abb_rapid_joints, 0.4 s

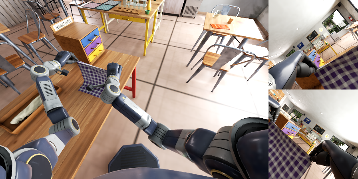R joints -36 29 -15 88 -54 -67 54, 566 76 222, 64 -4 -76, 76 -4 65, 0, tips 15 47 124, 24 54 127, 2 48 126, -12 45 120, -27 49 109. L joints 26 41 2 68 58 -56 -56, 696 333 222, 61 -21 -76, -72 25 -64, 0, tips 10 -47 123, 21 -49 125, 3 -53 127, -11 -44 120, -28 -49 109. Torso joints 590. Base. Head -6 54. Camera 106 -5 661, 58 -6 -81, -10 -100 0
T_ROB_R: MoveAbsJ [-36.4,28.9,-14.6,88.2,-53.6,-66.5,53.7], vmax, fine, tool0;
T_ROB_R: g_MoveTo 0.0;
T_ROB_R: Set_thumb [15.3,47.2,124.4];
T_ROB_R: Set_index [23.9,53.8,126.7];
T_ROB_R: Set_middle [1.9,47.9,126.1];
T_ROB_R: Set_ring [-12.1,45.1,120.0];
T_ROB_R: Set_little [-27.4,48.7,109.0];
T_ROB_L: MoveAbsJ [25.8,41.4,1.8,67.9,57.6,-55.9,-56.0], vmax, fine, tool0;
T_ROB_L: g_MoveTo 0.0;
T_ROB_L: Set_thumb [10.4,-47.0,123.4];
T_ROB_L: Set_index [20.8,-49.3,125.3];
T_ROB_L: Set_middle [2.8,-53.0,127.3];
T_ROB_L: Set_ring [-11.4,-43.8,119.8];
T_ROB_L: Set_little [-27.7,-48.7,109.2];
Set_torso [589.5];
Set_base [0.0,0.0,0.0];
Set_head [-5.6,54.4];

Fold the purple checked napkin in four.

T_ROB_R: MoveAbsJ [-32.8,29.3,-12.8,83.1,-50.5,-60.8,53.9], vmax, fine, tool0;
T_ROB_R: Set_thumb [18.5,76.4,110.1];
T_ROB_R: Set_index [18.5,31.8,117.0];
T_ROB_R: Set_middle [4.4,38.5,120.8];
T_ROB_R: Set_ring [-12.1,45.2,120.0];
T_ROB_L: MoveAbsJ [22.7,44.2,1.0,59.0,57.3,-50.8,-58.7], vmax, fine, tool0;
T_ROB_L: g_MoveTo 0.2;
T_ROB_L: Set_thumb [18.7,-72.9,110.3];
T_ROB_L: Set_index [19.4,-34.3,118.8];
T_ROB_L: Set_middle [4.6,-41.4,121.2];
T_ROB_L: Set_ring [-11.4,-43.7,119.9];
T_ROB_L: Set_little [-27.6,-48.7,109.2];
Set_base [0.0,0.2,0.0];
